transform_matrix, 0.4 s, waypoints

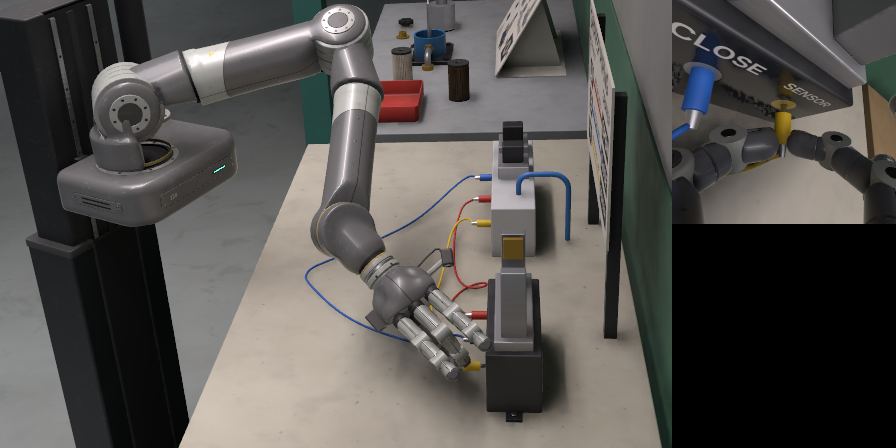R 750 -73 59, 82 -14 -55, 34 -66 67, 5, tips 0 -16 159, 30 93 176, 0 12 162, -30 93 176. Base. Camera 1384 -1234 962, -53 72 -45, 83 55 -8
matrix: 0.454 0.339 0.824 0.750 0.740 -0.659 -0.136 -0.073 0.497 0.671 -0.550 0.059; gripper: 0.005; thumb: 0.000 -0.016 0.159; index: 0.030 0.093 0.176; middle: 0.000 0.012 0.162; ring: -0.030 0.093 0.176
base: 0.000 0.000 0.000

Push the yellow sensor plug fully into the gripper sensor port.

matrix: 0.452 0.340 0.825 0.756 0.740 -0.659 -0.135 -0.069 0.498 0.671 -0.549 0.060; gripper: 0.000; thumb: 0.000 -0.002 0.150; index: 0.030 0.094 0.176; middle: 0.000 -0.010 0.147; ring: -0.030 0.094 0.176
